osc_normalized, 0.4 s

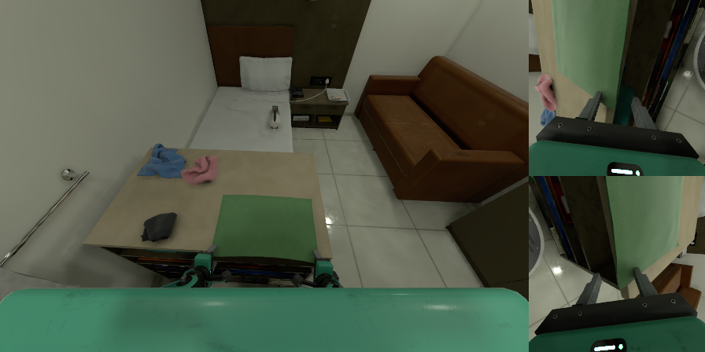R 305 -190 792, 67 -4 -74, 74 -4 67, 60. L 327 194 793, 68 -4 -74, -73 4 -68, 57. Base. Head 0 50. Camera 128 0 1505, 64 0 -77, 0 -100 0

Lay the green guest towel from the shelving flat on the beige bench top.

[0.029, 0.002, 0.065, 0.003, -0.002, 0.001, 0.08, 0.028, -0.001, 0.069, 0.006, 0.007, 0.002, 0.09, 0.000, 0.000, 0.000, 0.000, 0.000]
